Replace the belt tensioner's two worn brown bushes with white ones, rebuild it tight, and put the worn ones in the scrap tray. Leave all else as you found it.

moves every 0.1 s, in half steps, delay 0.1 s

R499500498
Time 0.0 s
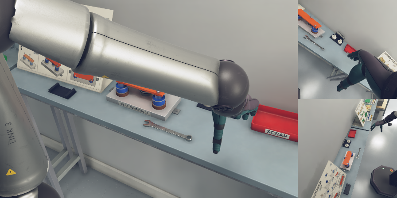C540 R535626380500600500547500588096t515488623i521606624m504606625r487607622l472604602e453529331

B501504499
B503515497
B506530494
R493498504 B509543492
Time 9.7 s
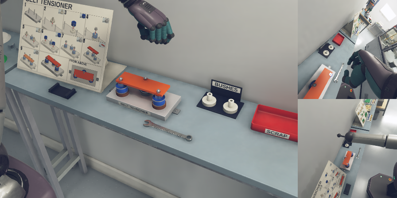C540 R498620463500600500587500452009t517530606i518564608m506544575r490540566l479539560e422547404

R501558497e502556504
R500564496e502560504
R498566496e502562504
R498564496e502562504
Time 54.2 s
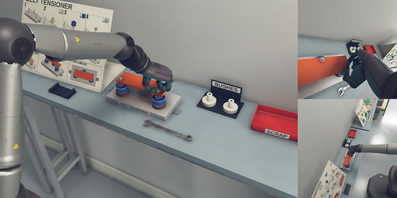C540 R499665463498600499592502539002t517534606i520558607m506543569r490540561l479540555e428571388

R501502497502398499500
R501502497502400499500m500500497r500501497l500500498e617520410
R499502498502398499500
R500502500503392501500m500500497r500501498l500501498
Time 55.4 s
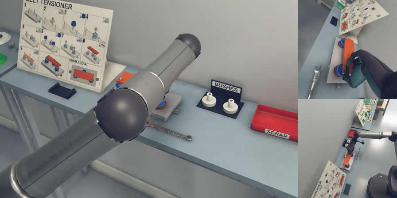C540 R499664464501600500431500572002t518534606i520557608m506544563r490542556l478542551e481600366

R501502497499420503500
R500502496499444503500
R501502497498468501500
hold
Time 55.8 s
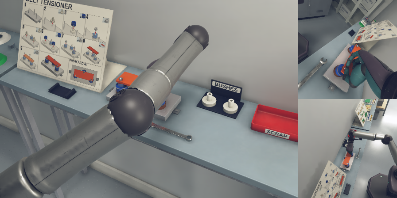C540 R498664464500600501406500534002t518534606i520558608m506544563r490542556l478542551e484611381

hold
hold
hold
R503500496498506501500t501506497i500494496
R503498496498516501500t500501500i500499500
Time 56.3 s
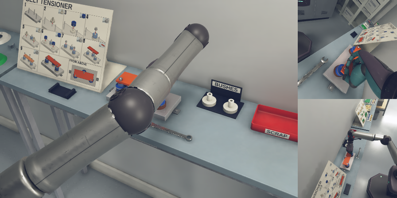C540 R498664464500600500405500532002t518534606i520558608m506544563r490542556l478542551e484612382

R503496496500538500500t500498500i500502500
R503496496500564500500t500495501i500504500e500462432
R502496495500592500500t500494500i500505500
R500496496500616500500t500497500i500503500
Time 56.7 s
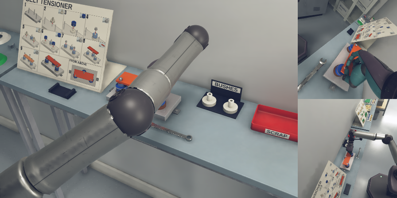C540 R499664464500600500412500547005t518533606i520560608m506544563r490542556l478542551e484609377

R499496494501630502500i500503500m500499503r500499502l500499501
R497498495501636502500i499501499m500500506r501497503l501497503
R499500494501638502500i498501499m500499507r500499506l500499504
R499502494500638500500i498500500m500500506r500500504l500499503
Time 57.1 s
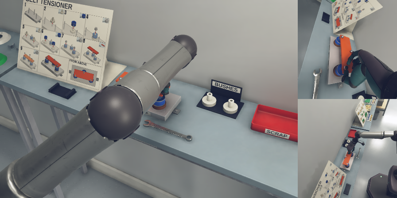C540 R499664464500600499468501595009t518530606i520564608m506544567r490540558l478540553e473589361

R499500494502630499500t499500500m500500505r500499503l501499505
R499498494504622498500r500500502
R500494496504612498500m500500502r500500502l501500504
R500492496504608498500r500500502l500500502
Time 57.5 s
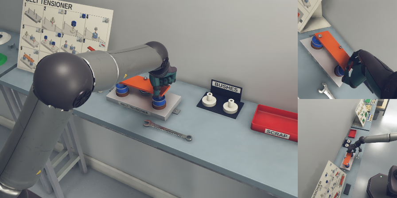C540 R499665463499600498537502593009t517530606i518564608m506544573r490540563l479539558e450573370

R501490497504604498500m500500501r500500502
R501490497503606496500r500500502
R501492497501612497500e411502584
R501492497501620497500
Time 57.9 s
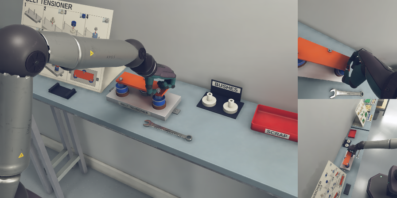C540 R499665463498600499577502564009t517530606i518564608m506543574r490540565l479539559e436570380

R501492497500628496500
R499494498500628496500
R497498499498618496500
R497502499498596496500
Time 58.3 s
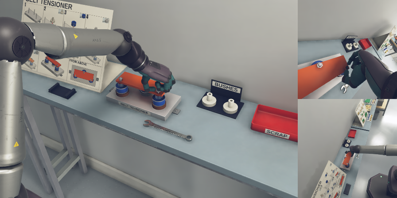C540 R499664463498600501600502495009t517530606i518564608m506543574r490540566l479539560e425575397

R497502499498562496500
hold
R498498496
R500498496
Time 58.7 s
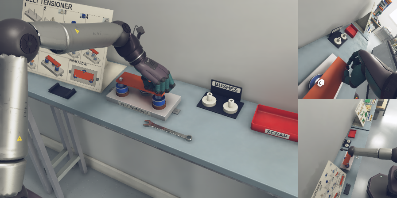C540 R498665463500600500593500462009t517530606i518564608m506543574r490540566l479539560e425579403

hold
Rt500503501i500496500
Rt500505501i500495500
R501498497500496500500t500504500i500495500
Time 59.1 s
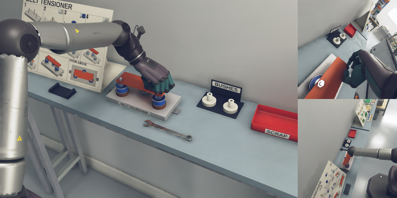C540 R498665463500600500592500461005t517532607i518561608m506543574r490540566l479539560e425579403

R501498497501494502500t500503500i500495500
R501498497501488502500i501494500
R501500497500474500500t500498499i500498498
R501500497500452500500t501503497i501495496m500500498r500501498l500500498
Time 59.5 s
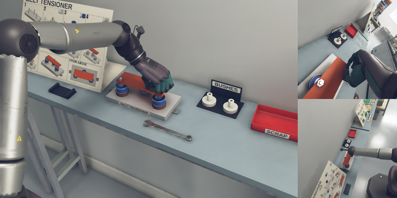C540 R499665463500600500594500467002t517533607i518558609m506543574r490540566l479539560e425578402

R501500497500420500500t501508495i502492494m500500497r500500497l501500497
R501498497500392500500t501509495i502491495m500500497r500500497
R501498497500378500500t501511495i502490495m500500497r500500497l501501497
R502500499500378500500i502489495m500500497r500500497
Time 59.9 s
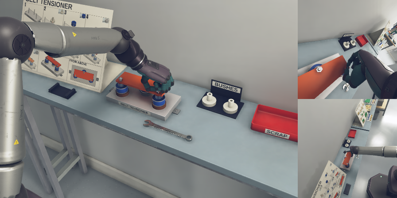C540 R499665463499600499598501517002t518534606i519558607m506544571r490540562l479539556e427572391

R499500498502382499500m500500497r500500497l501501498
R500500500502390499500m500500497r500500497l500500498e586494411
R500500500502396499500
R502502499502398499500m500500497r500501497l500500498
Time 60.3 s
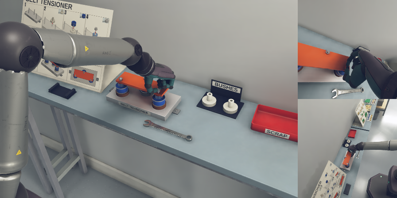C540 R499665463500600498570501572001t517534606i521558608m506544567r490540559l479540553e438570378

R500502500503396501500
R500500500504390503500m500500497l500501498
R500500500504380503500
R500498500504370503500m500501498r500501499l500501499
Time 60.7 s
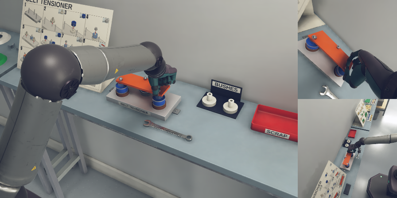C540 R499665464501600498517502598001t517534606i521558608m506544564r490541557l478541551e460578365

R500498500504364503500
R499498498502362504500
R499500498502370504500t503510495i500489493r499502499l500501500
R499500498502384504500
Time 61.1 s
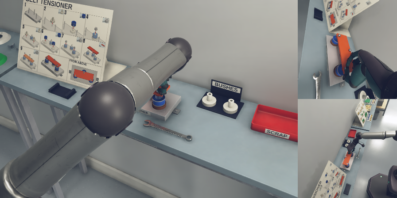C540 R499664464501600500446501584002t518534606i521557609m506545563r490542556l478541551e479597365

R500502496500410504500
R498500496499434503500e525562559
R498498496498460501500
R500494496
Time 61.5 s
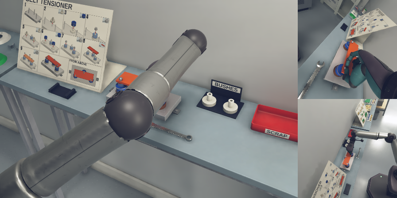C540 R499664464500600501417500556001t518535606i522557609m506545563r490543556l478542551e483606372

R500490496498492501500
R500484496
R500482496
R500478496
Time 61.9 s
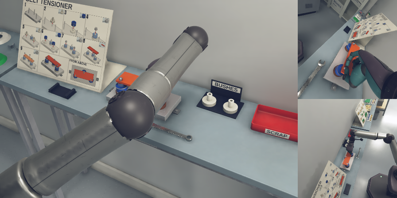C540 R499663464500600500414500551001t518534606i522557609m506545563r490543556l478542551e484608375

hold
R497490499
hold
hold
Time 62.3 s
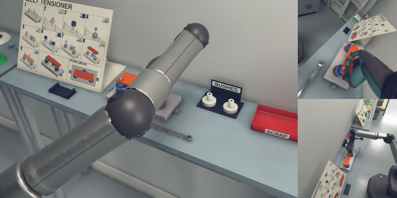C540 R499661464500600500414500552001t518534606i522557609m506545563r490543556l478542551e484607375

hold
Rt503510495i499489492
hold
R497498499
R496498500i496488491
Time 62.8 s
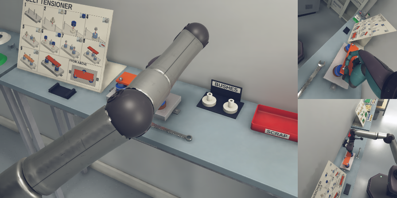C540 R499661464500600500414500552002t519534606i525556608m506545563r490543556l478542551e483607375

hold
hold
Rt503510495i499489493
hold
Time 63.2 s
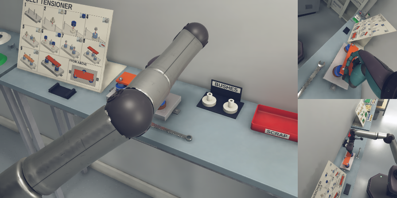C540 R499661464500600500414500552002t519534607i521556607m506545563r490543556l478542551e483607375

Rt503512493i501491495
R496498497i501493497
R479492491500498500500
R457486480
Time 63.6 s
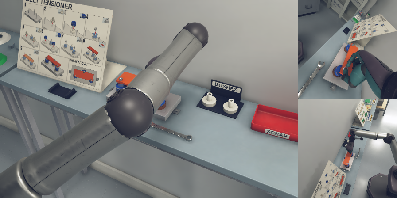C540 R498661464500600500414500551002t521532608i519555606m506545563r490543556l478542551e483607375

R425490465500494500500
R399500452500490500500
R385522446500488500500
R386542448500488500500
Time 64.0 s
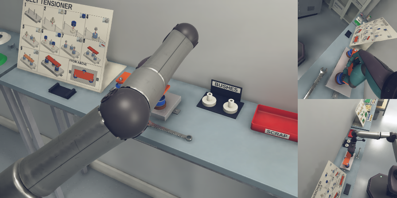C540 R487660459500600500412500548002t521532608i519555607m506545563r490543556l478542551e481599366

R414576458
R445600473501494502500t500513491i501494497
R474604485
R487590493
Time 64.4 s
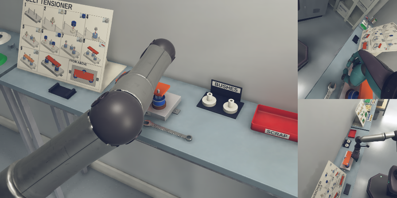C540 R474669453500600500410500544002t521533608i519555607m506545563r490543556l478542551e480598361

R494566497
R496546497t500511494i502491495
R498532496
R499524498
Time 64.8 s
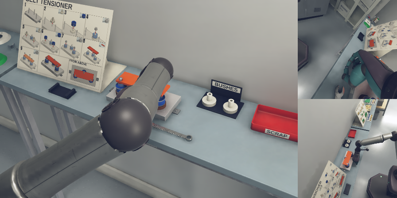C540 R473683452499600500410499544002t521535606i518558609m506545563r490543556l478542551e484603362

hold
hold
hold
Rt500508496i501492496
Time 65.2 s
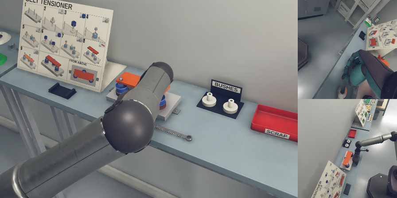C540 R473685452499600500410499544002t521534606i519557608m506545563r490543556l478542551e484604362

R499500498t500503499i500497499
R499498498t500499500i500501500
R499494498t500497500i500504500
R499484498t500495500i500506500e500498496
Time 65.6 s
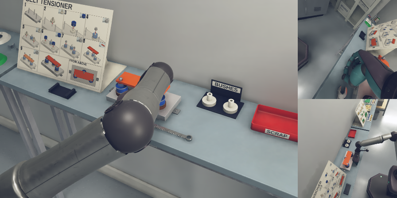C540 R473685452499600500410499544002t521534606i519557608m506545563r490543556l478542551e484604362

R499474498t499497500i499506500m500499503r500499502l500499501e497494495
R499464498t498499500m500499506r501496504l501498505e494490494
R499454498t498500500r500499505l500499503
R498432501t498500500m500500506r500499503l501498505
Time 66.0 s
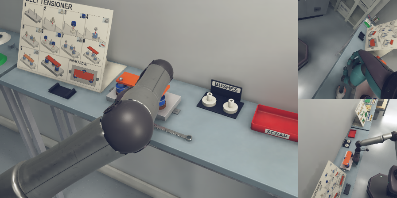C540 R473682452499600500410499544009t520530606i518564608m506544566r490542558l478541553e484603361

R498410501499504498500m500500506r500501504l501499504
R501396506499522498500
R506396515500548500500r500501503
R513422525500580500500m500500501r500500502l500500502
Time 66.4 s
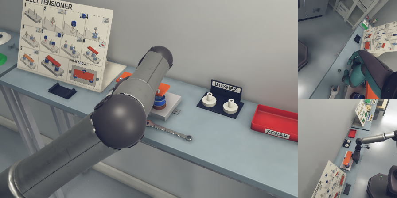C540 R473670453500600500411500546009t518530606i518564608m506543573r490541563l479539558e480597360

R515454533500606500500
R518480538500624500500r500499501
R520492542502632499500r500499501
R523498542502634499500
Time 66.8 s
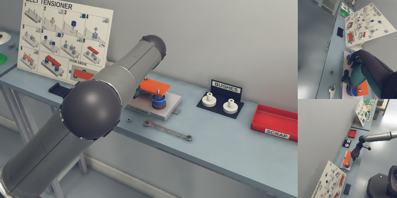C540 R476660458500600499453501588009t518530606i518565608m506543574r490541565l479539560e464581356

R522500541502634499500
R520498537504622498500
R518494534503610496500
R516492530503600496500
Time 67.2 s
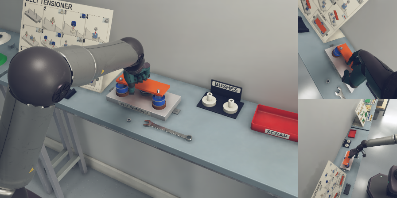C540 R479661465498600498522502597009t518530606i518565608m506543574r490540566l479539560e443569366

R516492530503596496500
R516492530503596496500
R517492532503602496500e438508583
R518494534500612496500e453522595
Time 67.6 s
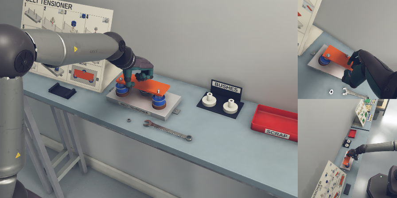C540 R481660470498600499569502572009t518530606i518565608m506543574r490540566l479539560e429568379

R521496539500624496500
R522498541497632495500
R522498541497632495500
R520498537497626495500
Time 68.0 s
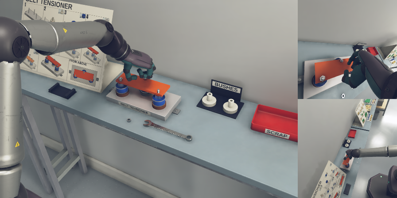C540 R485660476498600500599502514009t518530606i518565608m506543574r490540566l479539560e425575397

R514502531498608496500
R509508520499578498500
R504516512497550499500
R502524504
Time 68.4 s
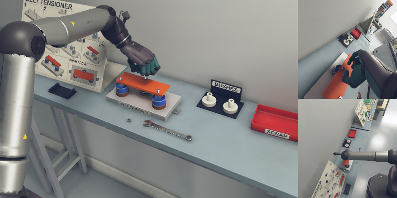C540 R487660481500600501592501462009t518530606i518565608m506543574r490540566l479539560e426585410

R501528502
R502528499
R501524497
R501514497
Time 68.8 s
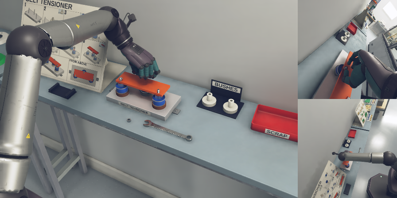C540 R487664482500600500588500452009t518530606i518565608m506543574r490540566l479539560e427589415

hold
hold
hold
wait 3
R503500496
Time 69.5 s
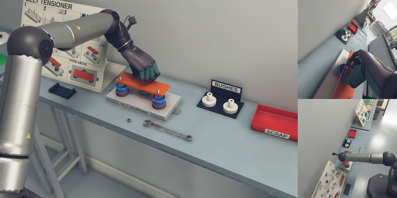C540 R487666482500600500588500452009t518530606i518565608m506543574r490540566l479539560e427590415

hold
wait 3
Rt500505500i501495500
R500498496
Ri500495500
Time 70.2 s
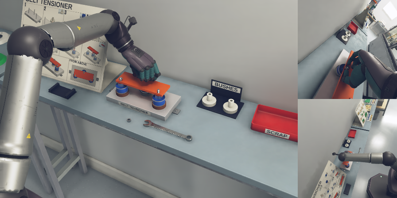C540 R488666482500600499588500452005t518532606i518562608m506543574r490540566l479539560e427590415

Ri500495500
Rt500496500i500497500
R501498497t500502498i501496497m500500499l500500499
Rt501509495i502491494m500500497r500500497l500500497
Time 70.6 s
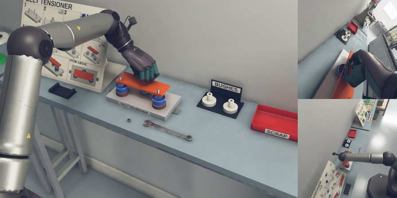C540 R488666482500600499588500452003t518533606i518558608m506543574r490540566l479539560e427590415

Rt502516492i503486491l501500497
R499498498502498499500i503486491m500500497r500500497
R501498497500490500500t501516491i503484490m500500497r500500497l501501498
R501498497500480500500t502516491m500500497l501500498
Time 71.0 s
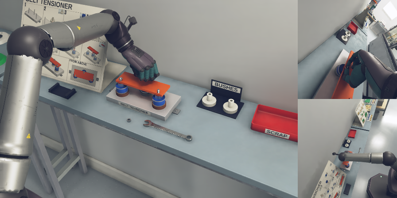C540 R488666482500600500588500452002t518534606i518558608m507543570r490540562l479539557e426589414

R501498497500468500500m500500497r500500497l500500498
R501500497500456500500i503483490m500500497r500500497l500500498
R502500499500442500500
R502500499500428500500m500500497r500501498l500501498e508456443
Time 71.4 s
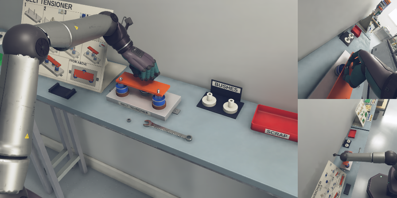C540 R488666482500600500595500469001t518534606i519558608m507543566r490540559l479540554e426585410

R502500499500412500500
R504500498501398502500
R502500499501382502500m500501499r499501498l500501498
R501502497503374501500
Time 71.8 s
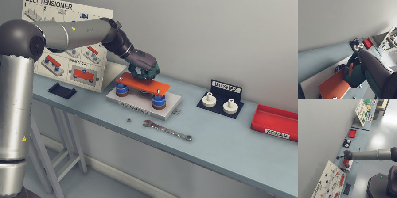C540 R488666482499600499598501518002t518534606i518557608m507544564r491541558l479541552e429577398

R501502497502374499500
R501502497502378499500m500501499r500502499
R501504497502380499500e635522412
R502504499502382499500
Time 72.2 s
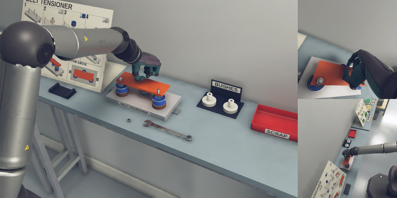C540 R488666482499600499565502576002t518534606i518557608m507545563r490543556l478542551e444575385

R502502499503386501500
R502502499503392501500
R504500498504406503500
R503500496504426503500
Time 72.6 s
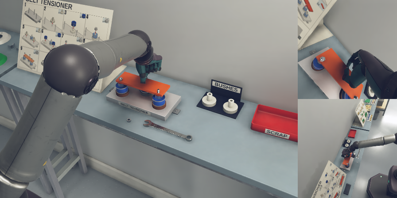C540 R488666482501600499508501600003t518534606i518557608m507545563r490543555l478542551e467586375

R503500496504452503500
hold
hold
hold
